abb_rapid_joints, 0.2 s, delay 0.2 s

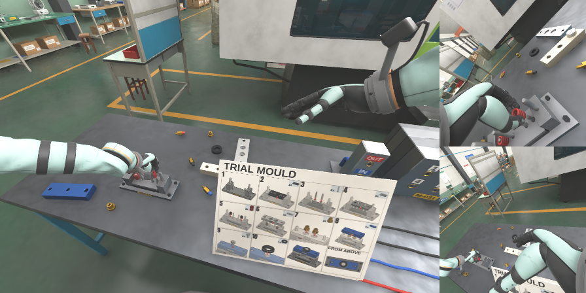R joints 67 74 -31 123 -102 71 -100, 428 -101 417, -18 86 -48, 92 -3 -40, 81, tips 13 -10 103, 18 89 104, 3 89 105. L joints 81 78 -103 114 50 -48 95, 493 293 102, 0 1 -100, -100 5 0, 11, tips 12 -27 104, 18 -51 105, 4 -50 105. Torso joints 280. Base. Camera 124 9 613, 72 8 -69, 10 -99 -1
T_ROB_R: MoveAbsJ [67.0,74.0,-31.3,122.6,-101.6,71.4,-100.1], vmax, fine, tool0;
T_ROB_R: g_MoveTo 80.6;
T_ROB_R: Set_thumb [12.6,-10.3,103.3];
T_ROB_R: Set_index [17.8,89.0,104.3];
T_ROB_R: Set_middle [3.4,89.5,105.3];
T_ROB_L: MoveAbsJ [81.2,77.9,-102.5,114.0,50.5,-47.7,94.7], vmax, fine, tool0;
T_ROB_L: g_MoveTo 11.2;
T_ROB_L: Set_thumb [12.4,-26.5,104.2];
T_ROB_L: Set_index [17.8,-50.6,105.1];
T_ROB_L: Set_middle [3.6,-50.0,105.2];
Set_torso [280.3];
Set_base [0.0,0.0,0.0];

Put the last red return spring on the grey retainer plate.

T_ROB_R: MoveAbsJ [67.0,74.1,-31.3,122.6,-101.6,71.4,-100.1], vmax, fine, tool0;
T_ROB_L: MoveAbsJ [80.2,77.2,-102.3,113.2,49.5,-47.3,95.0], vmax, fine, tool0;
T_ROB_L: g_MoveTo 0.0;
T_ROB_L: Set_thumb [12.5,-30.7,103.1];
T_ROB_L: Set_index [17.5,-48.0,104.5];
T_ROB_L: Set_middle [4.0,-47.6,104.1];
Set_base [0.0,0.1,0.0];
